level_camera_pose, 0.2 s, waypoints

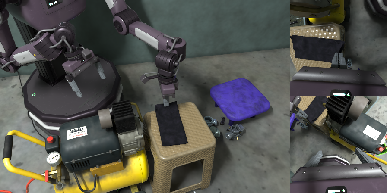R -226 660 669, 26 94 -21, -62 0 -79, 110. L 60 789 683, 1 100 -9, -13 10 99, 3. Camera 1187, -3 74 67, 100 3 0
R444665417526594479438500421110 L515697421501600491487510599003

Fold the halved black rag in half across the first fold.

R443665417 L516693414500600496487504599005
